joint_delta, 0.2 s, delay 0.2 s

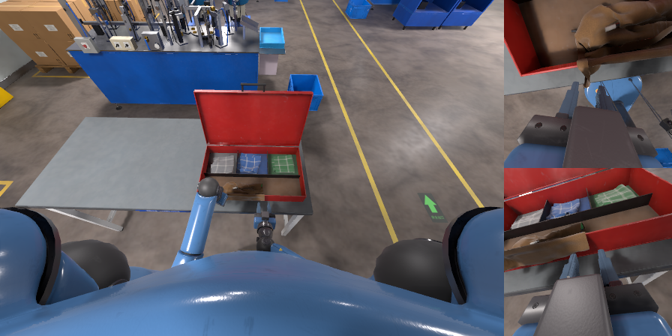R joints -57 -23 98 -67 -56 93, 382 -59 856, 89 -2 -45, -4 -100 -4, 39. L joints -12 -10 117 -2 -99 -11, 391 157 897, 14 1 -99, -37 -93 -6, 35. Torso joints 759. Base. Head 0 58. Camera 99 0 1671, 53 0 -85, 0 -100 0

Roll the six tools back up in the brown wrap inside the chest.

R486519424407502581497 L499499488502513474501 B500500500
